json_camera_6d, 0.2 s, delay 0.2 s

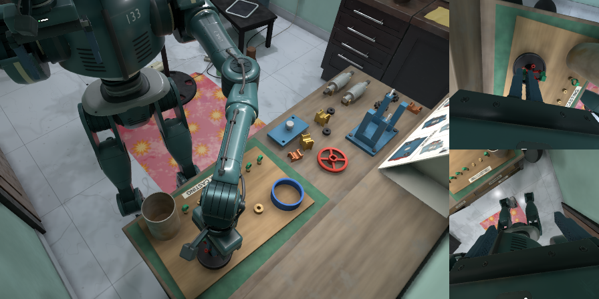R -319 -173 616, -1 60 80, -90 34 -26, 110. L -25 226 699, -9 65 75, -62 -63 47, 8. Base. Camera 808, 1 -60 -80
{"right": {"position": [-0.319, -0.173, 0.616], "rotation": [0.428, 0.722, -0.543, -0.904, 0.338, -0.263], "gripper": 0.110}, "left": {"position": [-0.025, 0.226, 0.699], "rotation": [-0.780, 0.426, -0.459, -0.620, -0.629, 0.469], "gripper": 0.008}, "base": [0.000, 0.000, 0.000]}

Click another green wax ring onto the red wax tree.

{"right": {"position": [-0.319, -0.173, 0.616], "rotation": [0.428, 0.722, -0.543, -0.904, 0.338, -0.263], "gripper": 0.110}, "left": {"position": [-0.025, 0.232, 0.704], "rotation": [-0.780, 0.426, -0.459, -0.620, -0.630, 0.468], "gripper": 0.007}, "base": [0.000, 0.000, 0.000]}
